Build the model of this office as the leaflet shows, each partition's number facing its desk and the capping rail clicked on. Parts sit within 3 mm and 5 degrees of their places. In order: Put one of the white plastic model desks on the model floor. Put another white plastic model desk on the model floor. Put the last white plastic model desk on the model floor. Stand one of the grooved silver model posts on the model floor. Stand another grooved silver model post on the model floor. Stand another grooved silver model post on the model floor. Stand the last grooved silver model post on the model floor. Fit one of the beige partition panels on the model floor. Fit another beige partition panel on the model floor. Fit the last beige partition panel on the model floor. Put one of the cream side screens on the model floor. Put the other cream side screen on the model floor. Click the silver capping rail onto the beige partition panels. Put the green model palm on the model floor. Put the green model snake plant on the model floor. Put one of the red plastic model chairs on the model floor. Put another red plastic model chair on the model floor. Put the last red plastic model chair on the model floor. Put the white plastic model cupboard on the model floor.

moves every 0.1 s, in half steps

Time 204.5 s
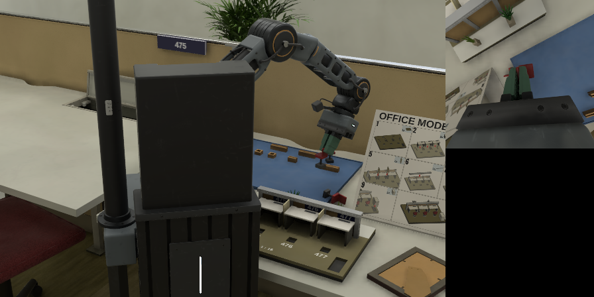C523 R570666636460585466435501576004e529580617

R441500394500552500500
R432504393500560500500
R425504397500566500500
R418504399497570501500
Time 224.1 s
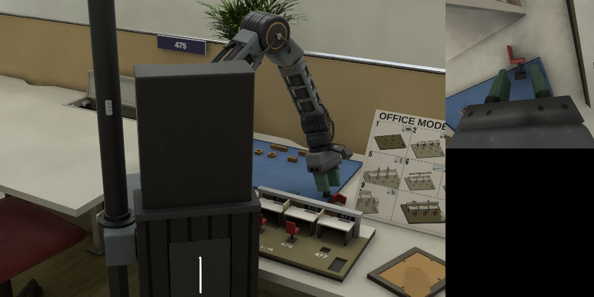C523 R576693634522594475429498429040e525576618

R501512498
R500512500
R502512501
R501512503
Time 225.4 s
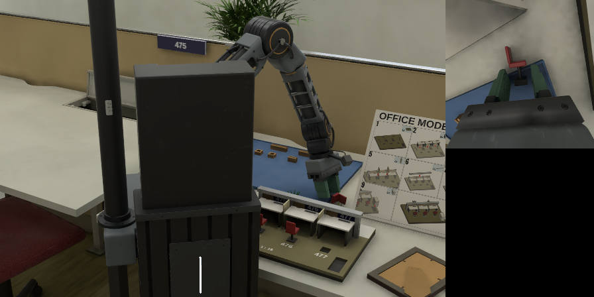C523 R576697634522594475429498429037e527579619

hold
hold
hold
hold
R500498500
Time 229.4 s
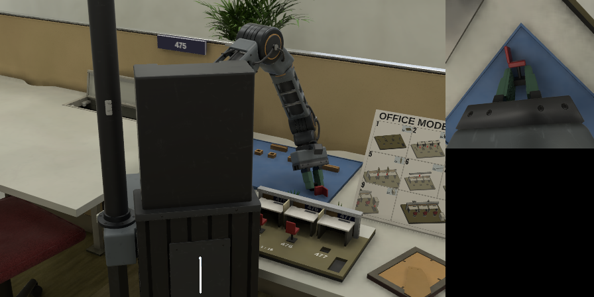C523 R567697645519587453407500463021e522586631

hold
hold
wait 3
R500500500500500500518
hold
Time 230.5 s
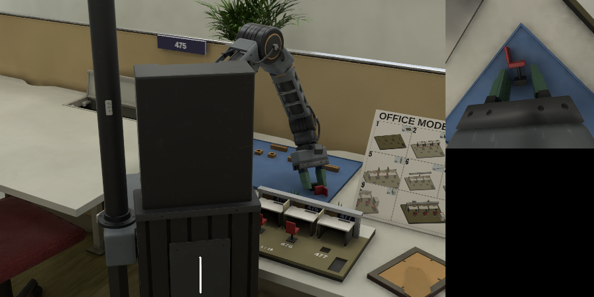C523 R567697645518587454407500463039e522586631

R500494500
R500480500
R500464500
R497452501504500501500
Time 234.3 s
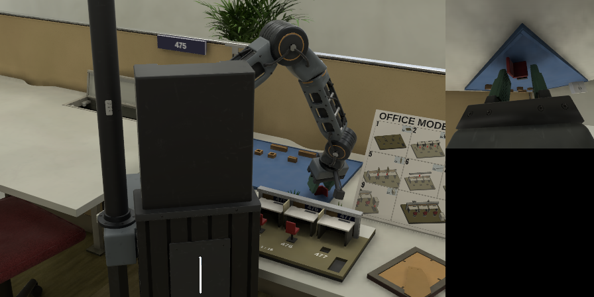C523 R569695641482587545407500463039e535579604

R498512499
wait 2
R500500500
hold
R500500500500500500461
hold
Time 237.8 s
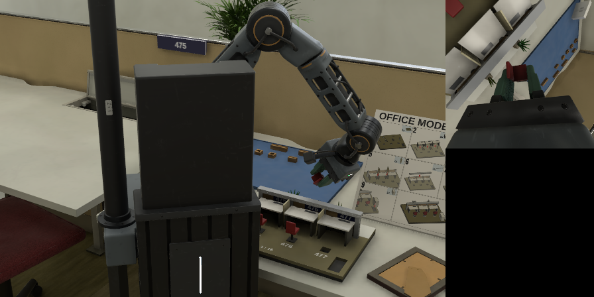C523 R562666595460579546461439569027e524564578

R520496414475548538500
R529500413473546535500
R531502413471544537500
R525514418470542539500
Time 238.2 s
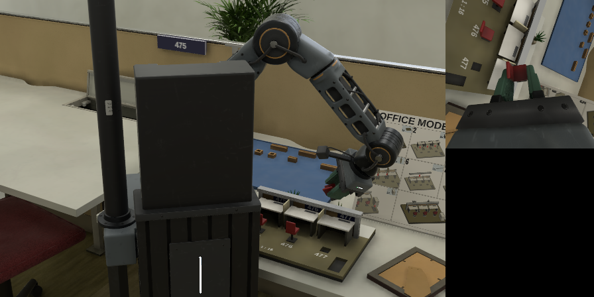C523 R567666577454577545502450587027e529569570

R517528423469540542500
R502542437470538547500
R485550451468534551500
R475552462470528553500
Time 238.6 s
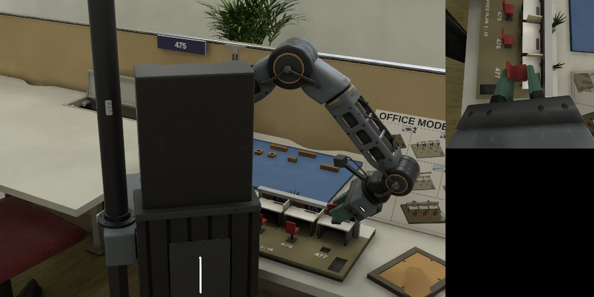C523 R567674565440568543539478589027e537581563

R472550472470524553500
R476550484479514537500
R484550492489506522500
R492542497
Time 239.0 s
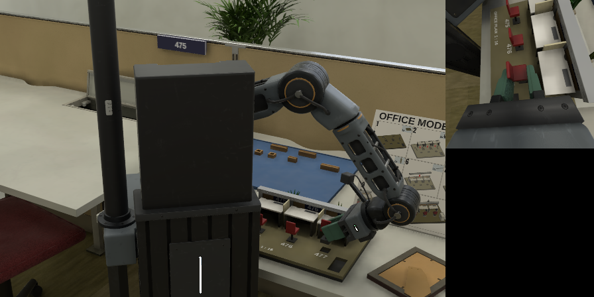C523 R562685561429557540550500587027e543593559

R500532500
R502518501
hold
hold
hold
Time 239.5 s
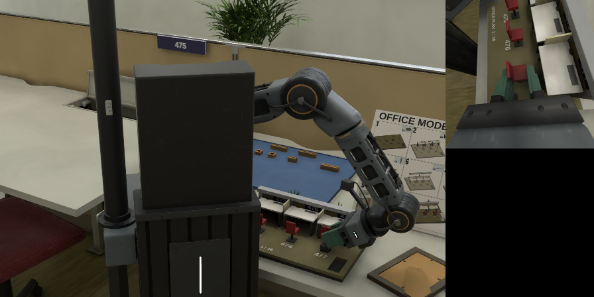C523 R563688561429558540550500587027e544596559

R500502500
R498504499
R498506499
R500508500
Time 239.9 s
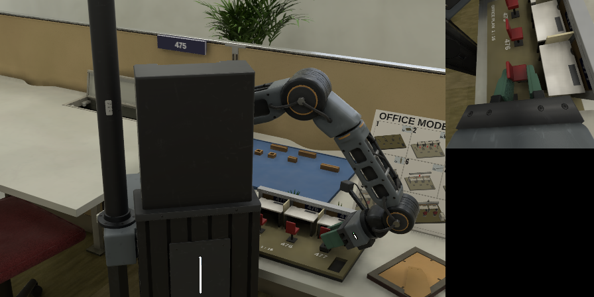C523 R562689561429558540550500587027e545597559

R501510498
R500510500
R498510499
R498510499
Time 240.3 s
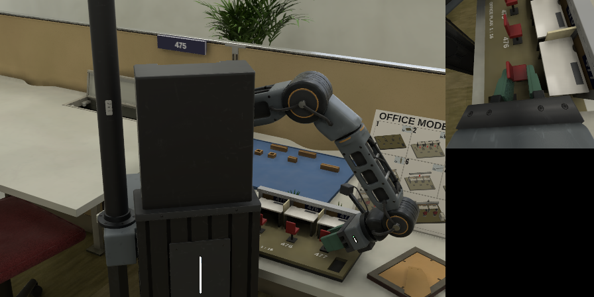C523 R563691561429558541550500587027e545598559

R498508499
hold
hold
R500500500500500500500
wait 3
R500500500500500500514
R500500500500500500513
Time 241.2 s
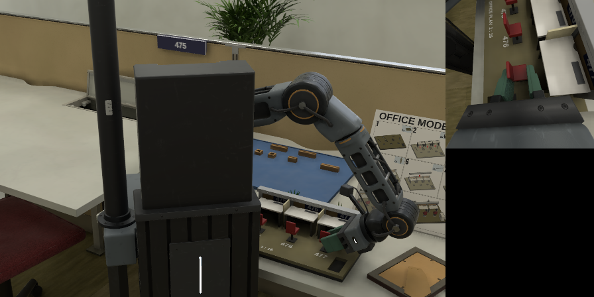C523 R563691561429557541550500587027e545599558

hold
hold
hold
hold
R500494500
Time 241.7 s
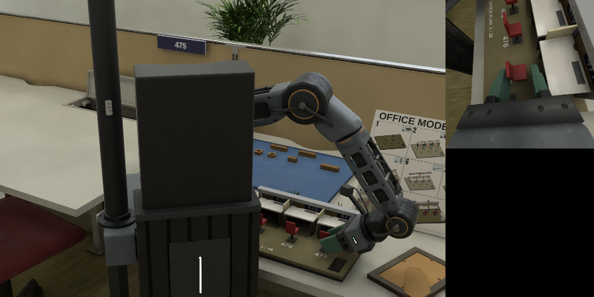C523 R563691561429557541550500587040e545599558

R500480500
R500462500
R502440501
R504428501498500499500
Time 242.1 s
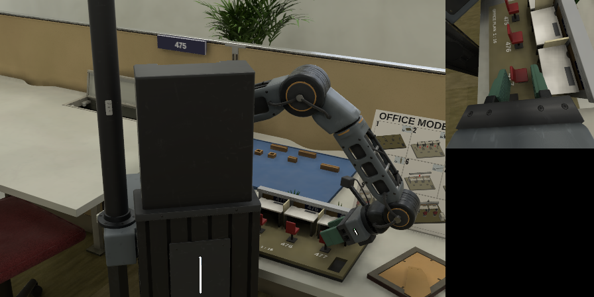C523 R563684561429558541550500587040e543593559

R504428501497498495500
R501432504499496489500
R494434511500494487500
R486436516499492489500
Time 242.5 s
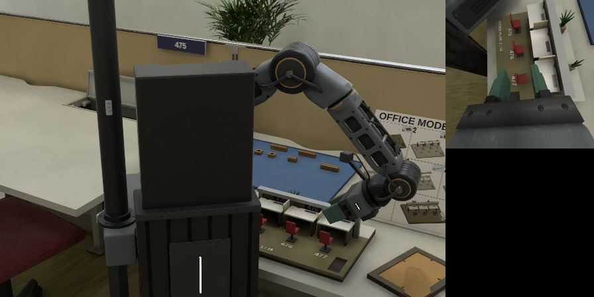C523 R563669562432563539548497588040e537581562

R475442523501490490500
R465450530505486491500
R456458538507482492500
R452466543509478492500
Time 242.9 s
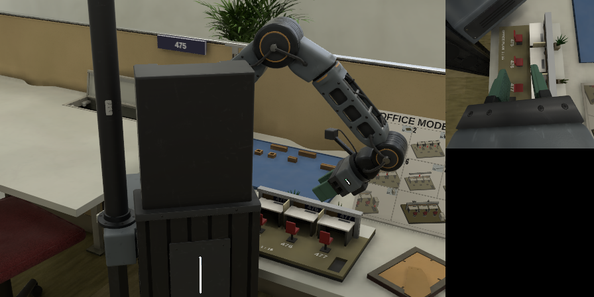C523 R556659569433567534538492592040e528569568

R447472546509476492500
R445480545511472493500
R442488546513470494500
R441496546513468494500
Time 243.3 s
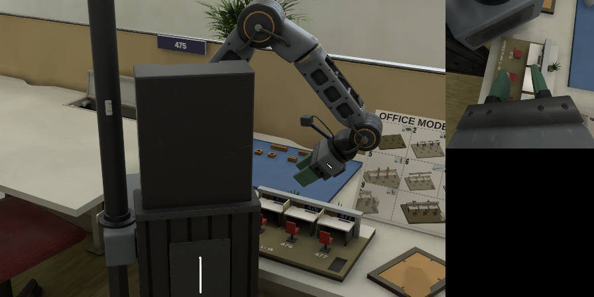C523 R544654578431568525519483597040e519561575

R441502544515464492500
R444506540516462491500
R449508538518460489500
R454510537521456488500
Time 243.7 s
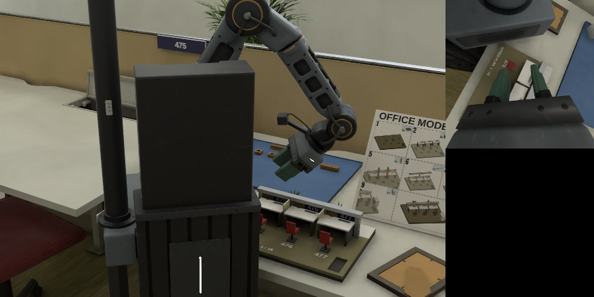C523 R532655587431571514491472595040e512556581

R458510537521452488500
R463512536521450488500
R465512537522448486500
R468512538523444487500
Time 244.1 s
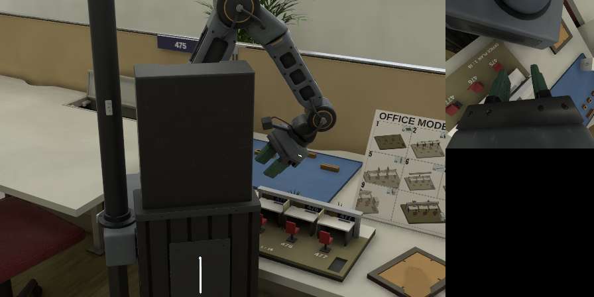C523 R524658594435576500455461580040e505553587

R469512536523442487500
R471512537523442489500
R477514539523440489500
R480516542523438489500
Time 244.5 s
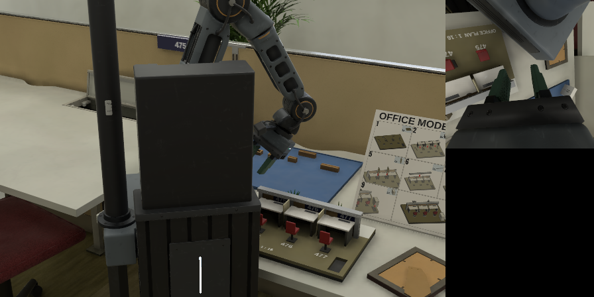C523 R518661602445582487423455546040e499551591

R483516545525436489500
R484514549525434489500
R484516554524432491500
R485516556524432491500
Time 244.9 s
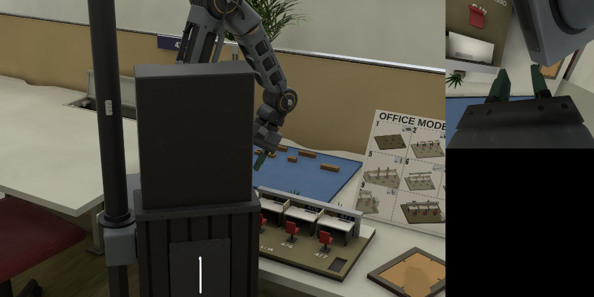C523 R514664612460589478409458496040e494550595

R487516559524432491500
R487516563524432491500
R487514570523432493500
R485512577523432493500
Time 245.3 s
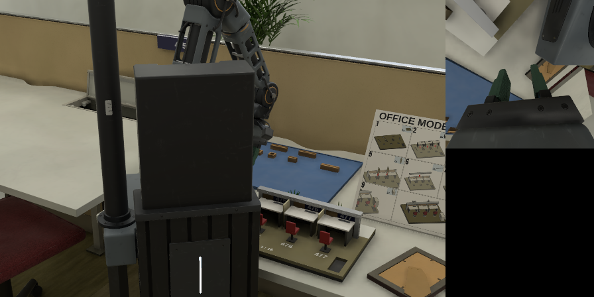C523 R511667625477595477422468446040e491551600

R482510578523436495500
R479510582521440494500
R479508588521442494500
R477506594519446494500
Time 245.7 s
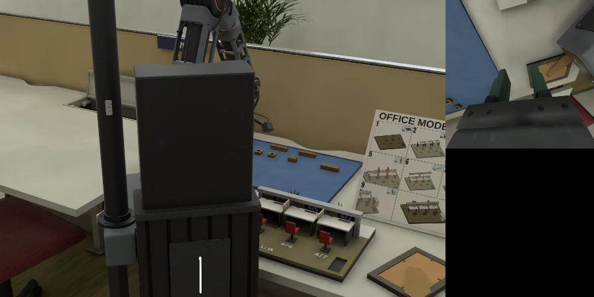C523 R507669643490598484454481413040e488552606

R474504597518448496500
R472504598518452496500
R466506594516456495500
R462510589514460496500
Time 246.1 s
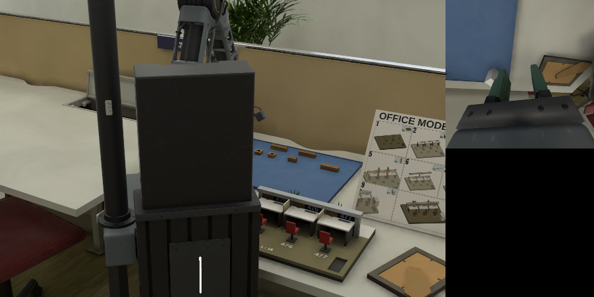C523 R501671662498600494487494401040e486555615

R458514589514464496500
R456518587513468498500
R454524582511472499500
R456532568506476500500
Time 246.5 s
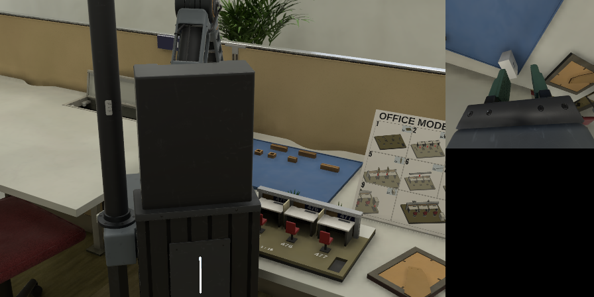C523 R491674680500600502512502401040e482560625

R466542546500482500500
R477548524496490501500
R489542507496496501500
R496528499
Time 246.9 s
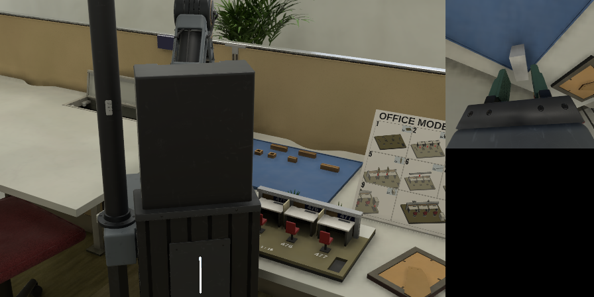C523 R486683686500600500522500402040e480567634

R501512498
hold
hold
hold
R499504502
